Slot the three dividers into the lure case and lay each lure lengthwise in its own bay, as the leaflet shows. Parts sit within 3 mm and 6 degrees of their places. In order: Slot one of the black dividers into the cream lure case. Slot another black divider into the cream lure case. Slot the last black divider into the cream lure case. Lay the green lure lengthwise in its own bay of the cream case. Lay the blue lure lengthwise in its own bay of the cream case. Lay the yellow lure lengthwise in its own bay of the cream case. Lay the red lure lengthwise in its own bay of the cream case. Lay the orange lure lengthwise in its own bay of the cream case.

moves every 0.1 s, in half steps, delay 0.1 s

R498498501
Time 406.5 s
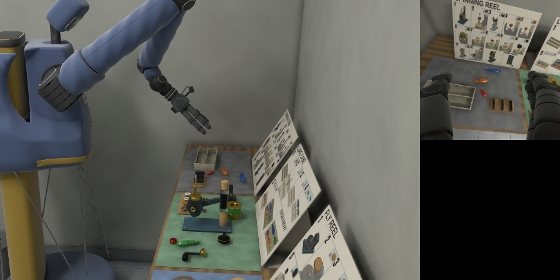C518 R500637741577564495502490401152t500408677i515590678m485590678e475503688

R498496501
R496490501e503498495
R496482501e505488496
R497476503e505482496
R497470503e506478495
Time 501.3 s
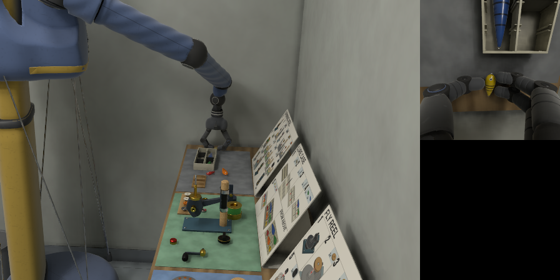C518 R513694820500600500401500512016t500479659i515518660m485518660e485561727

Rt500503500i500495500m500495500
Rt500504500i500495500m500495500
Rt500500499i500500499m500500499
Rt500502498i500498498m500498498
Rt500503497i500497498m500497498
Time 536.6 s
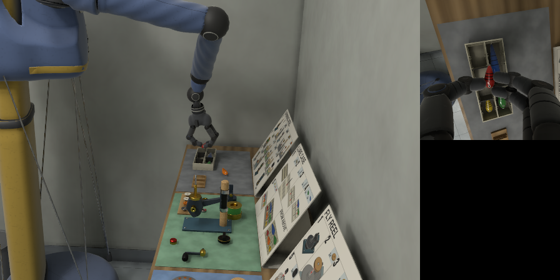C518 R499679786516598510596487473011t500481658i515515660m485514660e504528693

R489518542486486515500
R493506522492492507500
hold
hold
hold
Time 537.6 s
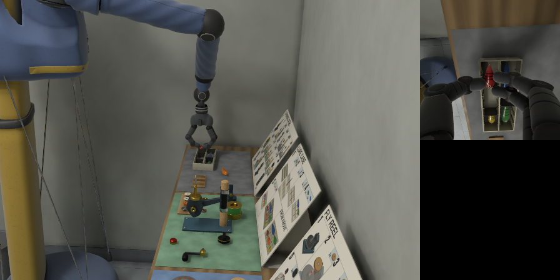C518 R496684796504600500599496486011t500481659i515515660m485514660e500531711

R500506500
R502514499500498500500
R502516499
R498512501
hold
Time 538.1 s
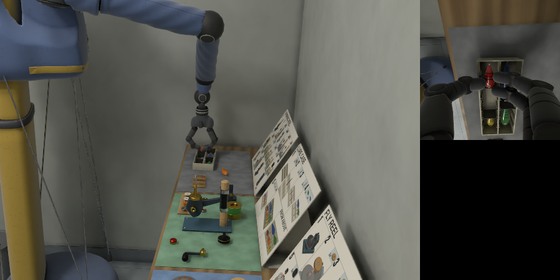C518 R497687796503600500599497487011t500481659i515515660m485514660e499533711

R498500501
hold
hold
Rt500504499i500497499m500497499
Rt500501500i500499500m500499500
Rt500499500i500501500m500501500
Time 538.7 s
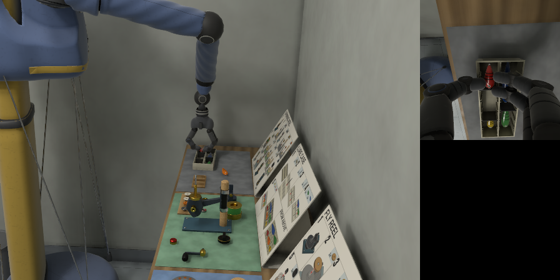C518 R497687796503600500599497487011t500481659i515515660m485514660e499533711

Rt500497500i500502500m500502500
Rt500496500i500504500m500504500
Rt500495500i500505500m500505500
Rt500487502i500512500m500513500
Rt500486502m500511500
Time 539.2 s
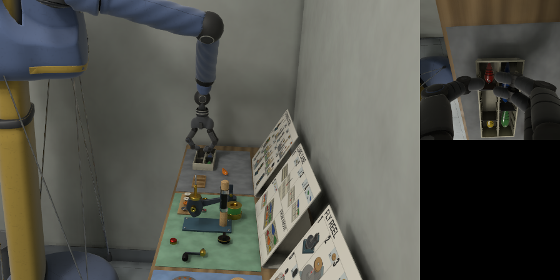C518 R497687796503600500599497487019t500477658i515519660m485518660e499533711

Rt500487502
Rt500491502
Rt500494501
Rt500496500
Rt500501500
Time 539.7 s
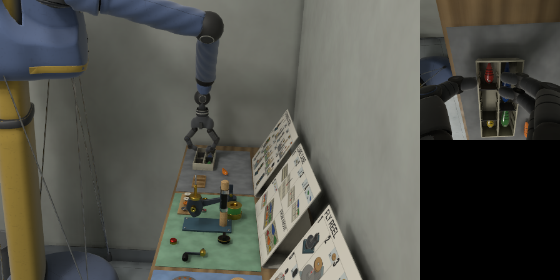C518 R497687796503600500599497487043t500463659i515528660m485528660e499533711

Rt500506499
Rt500507500
hold
Rt500498500i500498499m500499500
Rt500500499i500496498m500497499
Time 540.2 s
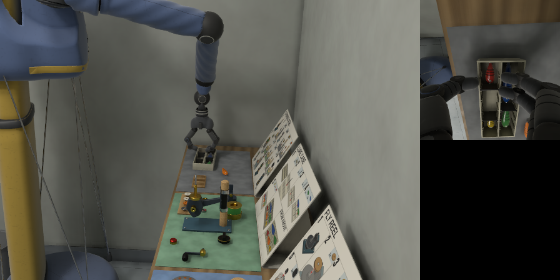C518 R497687796503600500599497487039t500467659i515529660m485528660e499533711

Rt500501499i500494498m500496499
Rt500504499i500501500m500501500
Rt500504500
Rt500504500
Rt500503500
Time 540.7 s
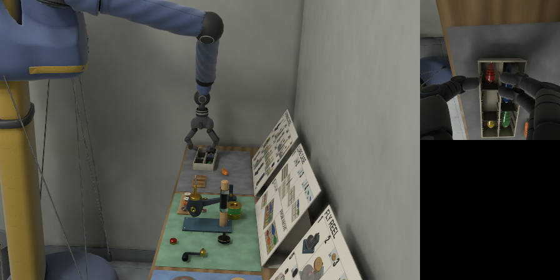C518 R497687796503600500599497487036t500470659i515528660m485528660e499533711

hold
hold
hold
R500480497502504499500t500501499
R502464490503514497500
R507460478509532492500
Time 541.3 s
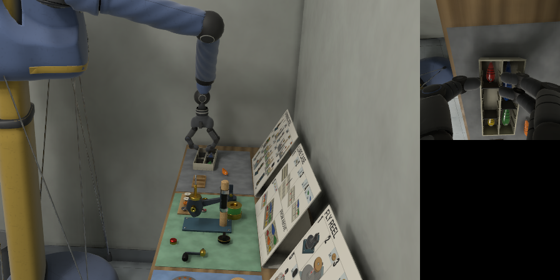C518 R498684795505600501598496482035t500471658i515529660m485528660e501531708

R512470465514550488500t500499500
R517472459518560487500
R517476456522564489500
R517480456525564489500
R520482456525564492500
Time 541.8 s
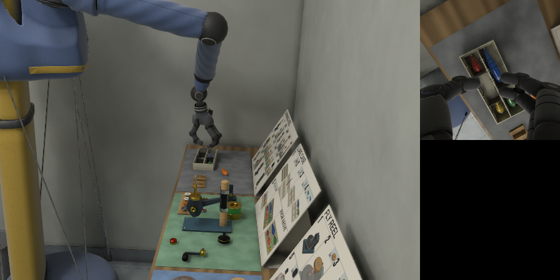C518 R503677784519598512575494434035t500470658i515529660m485528660e503533684

R520482456524566495500
R518486457523564499500
R520490456523564502500
R522492455522566504500
R522494455519566507500
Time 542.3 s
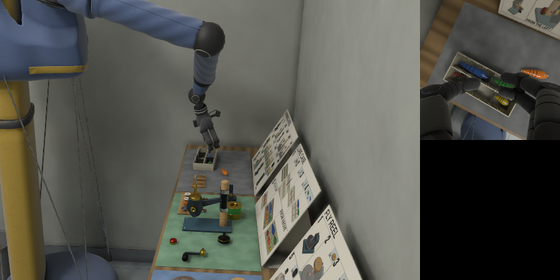C518 R509674772528594518523512403036t500470658i515529660m485528660e499540660

R522498455519566510500
R521500458516564512500
R521504458513566515500e483524459
R523508459512566516500e485520468
R524512458509566519500
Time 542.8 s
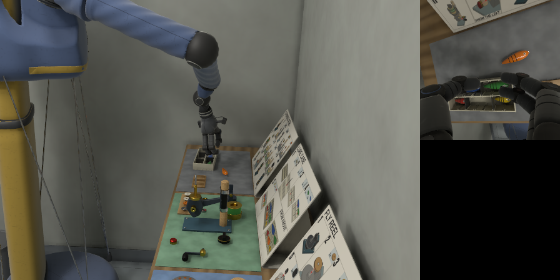C518 R515675760527595515461525411036t500470658i515529660m485528660e494547647

R523512459506564522500
R521516460504564523500
R523518459500564524500
R523522459498564525500
R521520463494560524500
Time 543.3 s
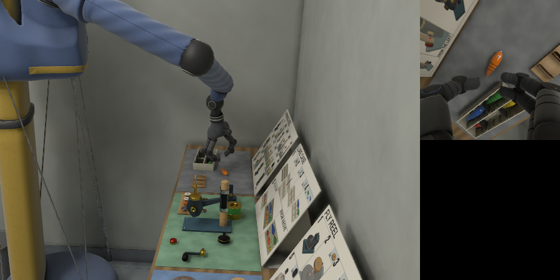C518 R521680749512599507414513451036t500470658i515529660m485528660e491553644

R518518466492554521500
R513512478493540514500
R508508485495528510500
R503502492497514505500
hold
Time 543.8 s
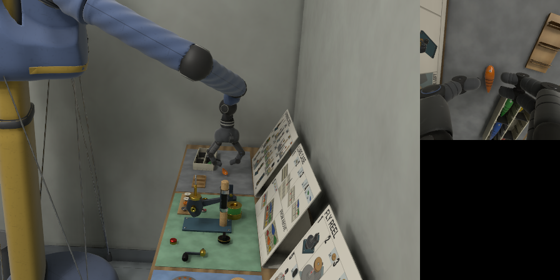C518 R525684742500600500401500483036t500470658i515529660m485528660e491557648

R497496500499500498500
hold
R498498501
hold
hold
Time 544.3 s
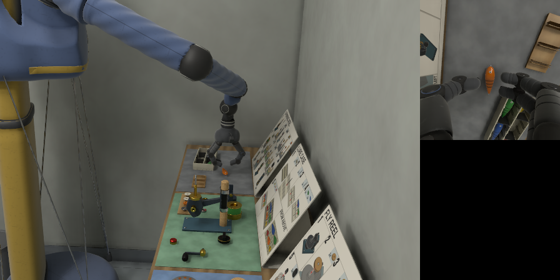C518 R525684742500600500401500483036t500470658i515529660m485528660e491557648

hold
R497514503t500505500i500495500m500495500
R497532505
R497542505
R498540504t500501500i500499500m500499500e496516517
R498534501t500505497i500495498m500495498
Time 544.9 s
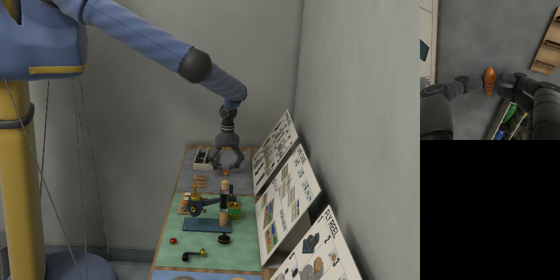C518 R525690743500600500401500483027t500475658i515524660m485524660e490560650

R498524501t500499500i500499500m500499500
R497512500t500504498i500495498m500495498
Rt500498502i500501501m500502501
Ri500502502m500502502
Rt500497503
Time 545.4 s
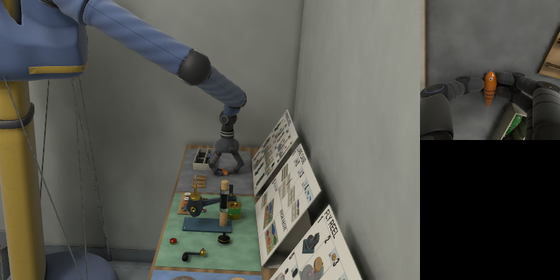C518 R525696743500600500401500483021t500477657i515521658m485521658e489562652

Rm500503503
R496500501i500503502m500503502
R496490501t500497502i500503502m500504502
R496484501t500497502i500503502m500504502
R498486501i500501501m500501501
Rt500500499i500499499m500499499
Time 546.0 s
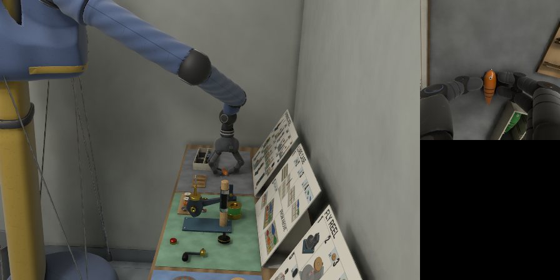C518 R525694743500600500401500483028t500474660i515524661m485525661e490561651

R497494500t500501499
hold
Rt500505500i500495500m500495500
R498498501i500495500m500495500
Rt500504500i500495500m500495500
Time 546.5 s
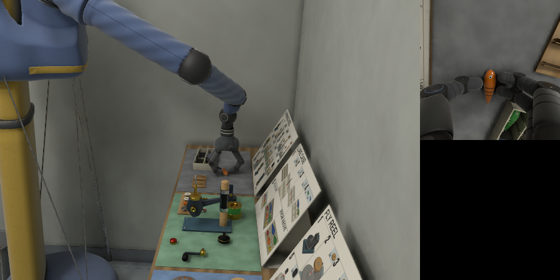C518 R525693743500600500401500483022t500477659i515521660m485522660e490561651

Rt500503500i500495500m500495500
Rt500503500i500495500m500495500
Rt500503500i500495500m500495500
Rt500500499i500499499m500499499
Rt500502498i500498498m500498498
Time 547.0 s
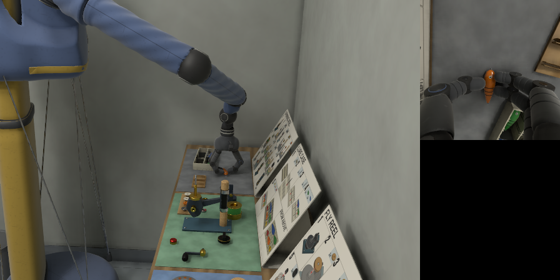C518 R525693743500600500401500483015t500480660i515517661m485517661e490561651

Rt500504496i500497497m500497497
Rt500504497
Rt500505497i500495498m500495498
hold
hold
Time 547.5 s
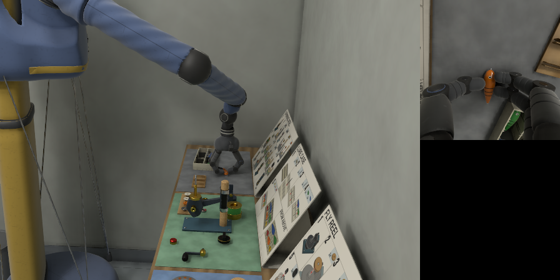C518 R525694743500600500401500483015t500479658i515517660m485517660e490561651

hold
R498494501
R498484501
R498470501
R498460501
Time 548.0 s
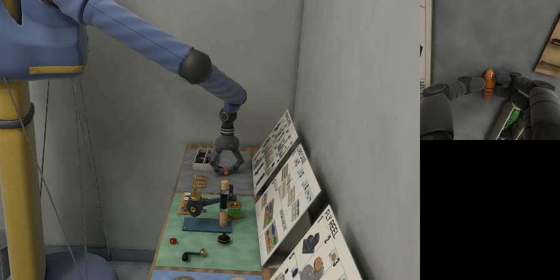C518 R525692743500600500401500483015t500479658i515517660m485517660e490560651

R497456503
R497464503
R497476503
R498488501
hold
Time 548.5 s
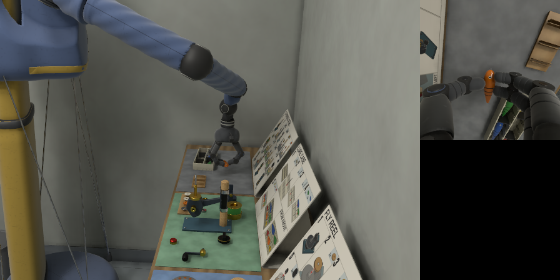C518 R525684743500600500401500483015t500479658i515517660m485517660e491556648

hold
R483488514505502490500
R465478530511506480500
R444468549519510467500
R427464569522514462500
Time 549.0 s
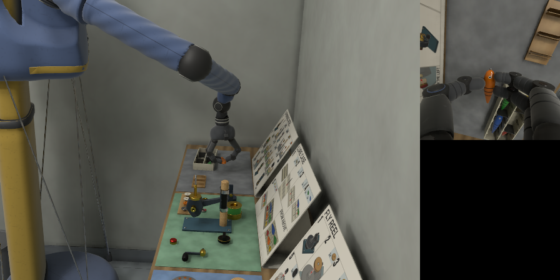C518 R519680749514599507402515488015t500479658i515517660m485517660e489557642

R415476585511516480500
R413498595498518504500e509534596
R432518586483516523500
R449526569472514535500
R460524551469512535500e512508651
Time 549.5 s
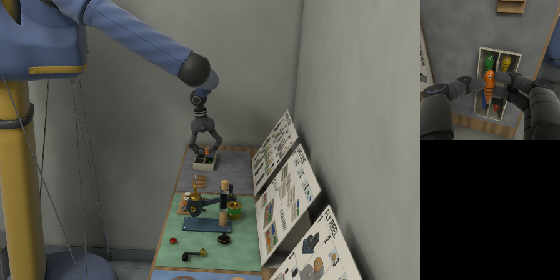C518 R501681770510599500401510501015t500479658i515516660m485517660e490565666

R466516537474508528500e513488627
R477508523482506519500e511480591
R491500511e505486546
hold
hold
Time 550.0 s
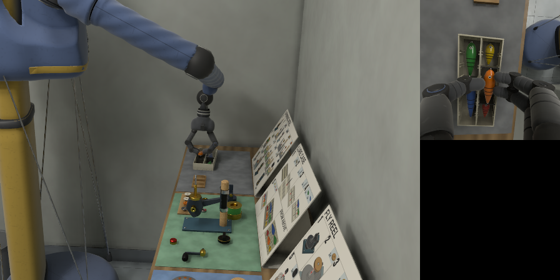C518 R496683775496599487400496505015t500479658i515516660m485517660e492562684

hold
hold
hold
hold
hold
R498504504500502500500e502496509
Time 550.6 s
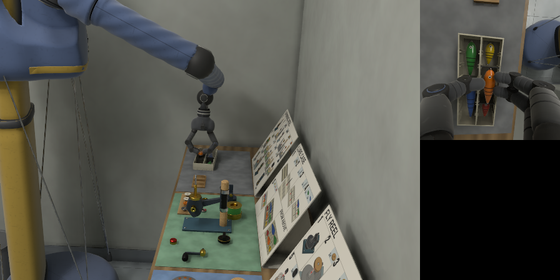C518 R496683775496599487400496505015t500479658i515516660m485517660e492563685

R500512506500504500500e503492513
R500514506e505490514
R498510504500502500500e504490510
Re502494506
R498500501
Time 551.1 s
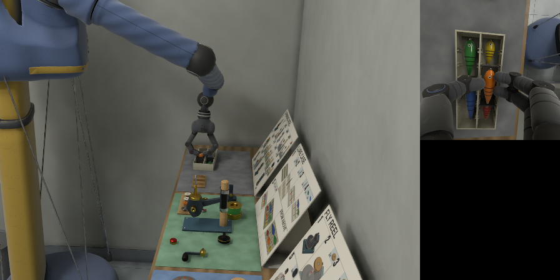C518 R496687776495599487400496508015t500479658i515516660m485517660e493560688

Rt500505499
hold
Rt500504499i500496498m500496498
Rt500501499i500499500m500499500
Rt500499499i500501500m500501500
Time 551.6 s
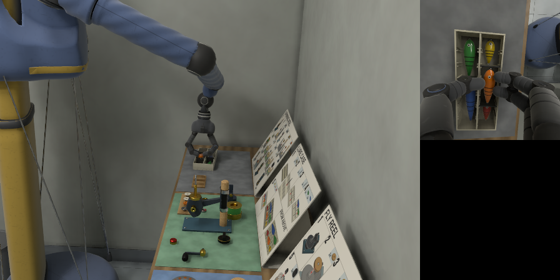C518 R496687776495599487400496508015t500479660i515516660m485516660e493560688

Rt500498499i500503500m500503500
Rt500496499i500504500m500504500
Rt500491500i500511500m500510500
Ri500510500m500510500
Rt500495500
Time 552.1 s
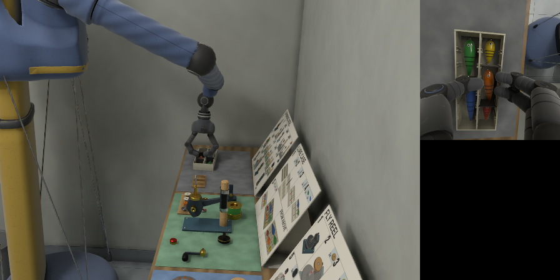C518 R496687776495599487400496508027t500473659i515523660m485523660e493560688

Rt500498500
Rt500499500
hold
Rm500501500
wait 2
R498480501t500494502i500508503m500510503e510476502
R496462501t500491508i500517515m500521516e521448506
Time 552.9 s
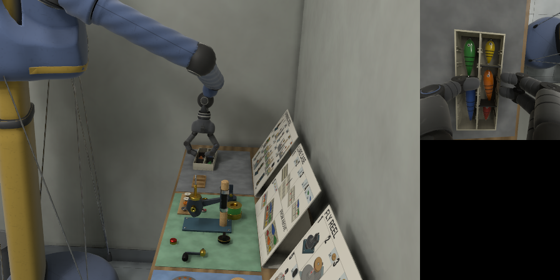C518 R496687776495599487400496508037t500469659i515528660m485529660e494558688

R488446505503500500500t500477518i500521517m500523517e529428506
R476446505504500502500t500475515i500525512m500524512e530422503
R463462506505500503500t500472509i500525505m500522505e521442500
R453484510508502506500t500474502i500524501m500525501e508480491
R448496511509502508500t500475501i500529501m500525501
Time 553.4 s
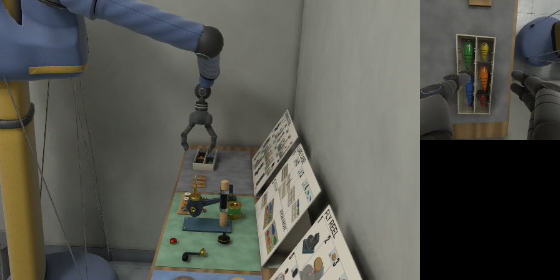C518 R491676777495599490400496507095t500441677i515558678m485560678e500543688

R451496508508502506500t500478500i500523500m500519501
R450498509508500506500m500512500
R451500511508500506500i500506499m500507499
R457500508507502505500t500495499m500504499
R464500505505502503500t500497499i500501500
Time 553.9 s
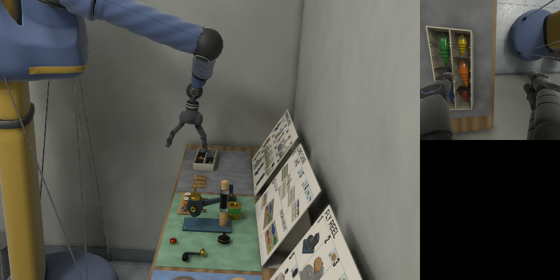C518 R477676780489599498401489508152t500410677i515590678m485589678e499547683

R480498504504500502500
R491498502
hold
hold
hold
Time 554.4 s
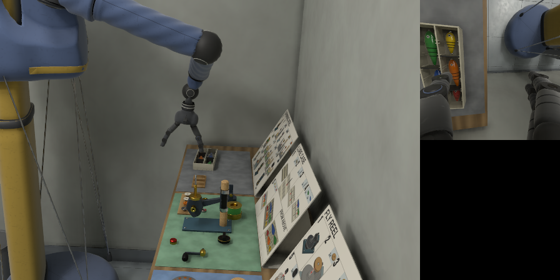C518 R474676780488599501401488508152t500408677i515591678m485591678e498548681

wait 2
R499506496500494500500
R499514490500488500500
R499524490500486500500
R499532493500488500500
R499530496
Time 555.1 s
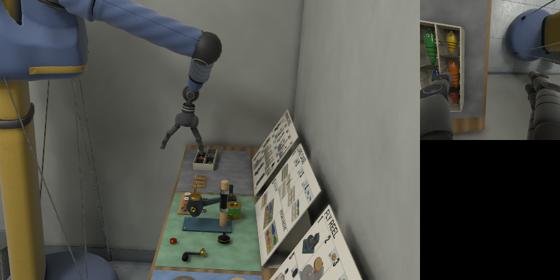C518 R474680778488599500401488500152t500408677i515591678m485591678e498550682

R499520498
hold
Rt500501500
R497502503500508503500
R498502504500514503500
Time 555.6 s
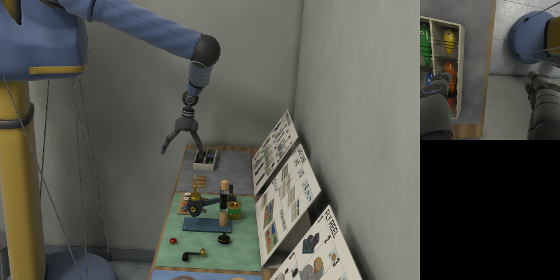C518 R474684778489599500401489499152t500407676i515590678m485591678e497552682

R498500504500518503500
R495500504500518503500t500502501e498504494
R497500505500514503500
R497500508500510503500t500502502
R496502511500510503500t500502502
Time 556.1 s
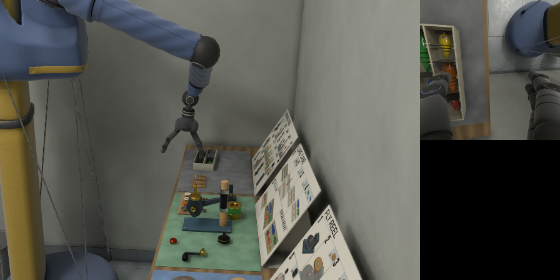C518 R475684779489599501401488512152t500407676i515590678m485591678e497552681

R496502511500508503500
R498502507500506503500t500503501
hold
R498496501
R496490501t500503501
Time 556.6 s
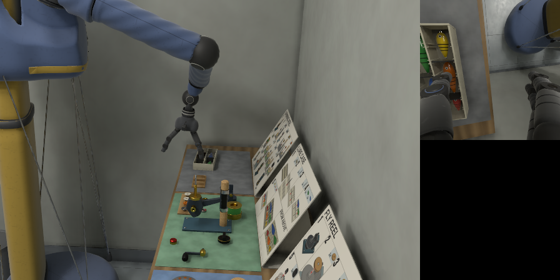C518 R475684781489599502402489518152t500407677i515590678m485591678e496553682

R496478501t500503501
R497468500t500501500
R498464501t500499499
R497470503t500498499
R498482501
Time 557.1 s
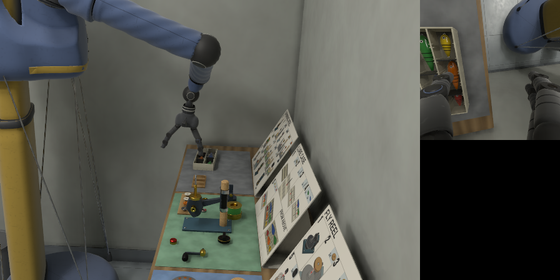C518 R474678781488599502402487518152t500410677i515590678m485591678e498550680

hold
R498498501
hold
hold
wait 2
R502500506502498490500
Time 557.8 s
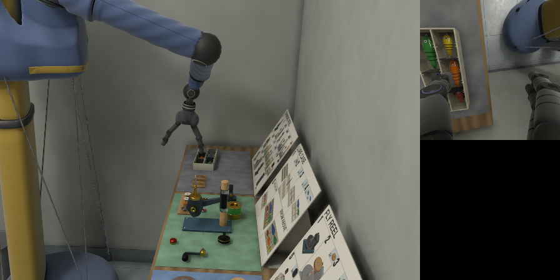C518 R475676781487599502402487518152t500408677i515590678m485591678e498549680

R511504512506496479500
R520500523507494475500
R531496529506492476500
R535496531500490497500
R532496528493490519500
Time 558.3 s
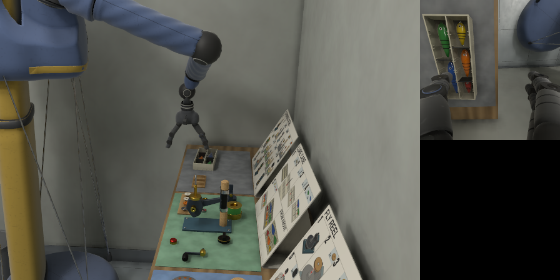C518 R481677787501600505401501511152t500408677i515590678m485591678e498548684

R526496520491494524500
R515496514495498518500
R505496506
hold
hold
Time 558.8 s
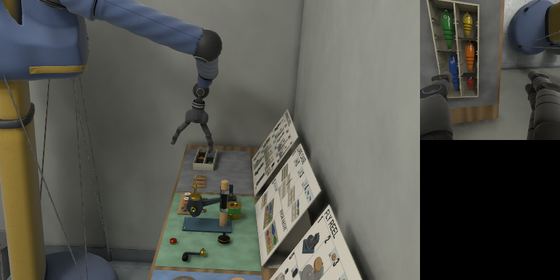C518 R485677789488599501401488508152t500408677i515590678m485591678e498548689

hold
hold
hold
hold
R497510497500496500500
R496522495500494500500e498506510
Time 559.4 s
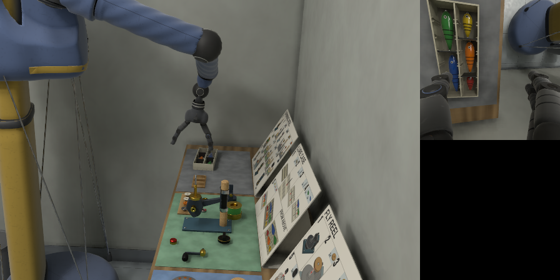C518 R485677790488599501401488508152t500408677i515590678m485591678e498548690

R495528497
R497526500500498500500
R497522500
R498514501
hold
